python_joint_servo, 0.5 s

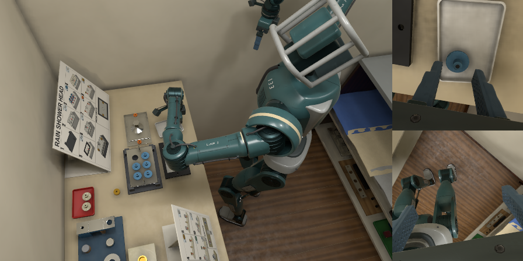R joints 13 143 12 138 146 -70 37, 249 -251 347, 0 0 -100, 0 -100 0, 110. L joints 72 37 -91 98 74 -81 103, 451 143 56, 0 0 -100, 64 -77 1, 40. Torso joints 461. Base. Camera 90 779 1195, 19 -48 -85, -89 -46 6
right.servo_j([0.231, 2.488, 0.211, 2.408, 2.541, -1.223, 0.642])
right.gripper.move(0.110)
left.servo_j([1.262, 0.641, -1.584, 1.713, 1.293, -1.405, 1.791])
left.gripper.move(0.040)
torso.move(0.461)
base.move(0.000, 0.000, 0.000)

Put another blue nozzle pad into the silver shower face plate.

left.servo_j([1.216, 0.626, -1.600, 1.674, 1.253, -1.362, 1.780])
left.gripper.move(0.024)
